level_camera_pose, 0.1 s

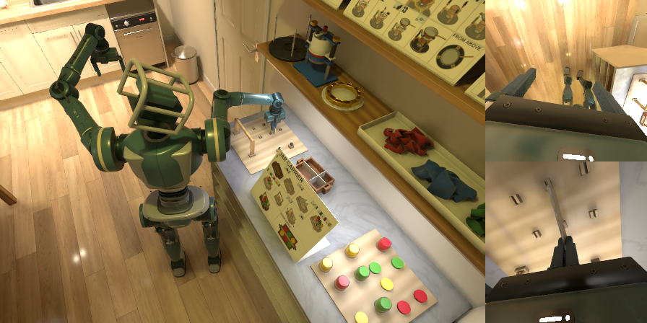R 193 1198 1187, 0 100 1, 93 0 35, 2. L -631 857 1217, 0 100 0, 99 0 13, 110. Base. Camera 1274, 1 79 62, 100 -1 0
R548800547500600501593500535002 L342714554500600500599500513110 B500500500

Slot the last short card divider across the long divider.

R554798536500600500599500515000
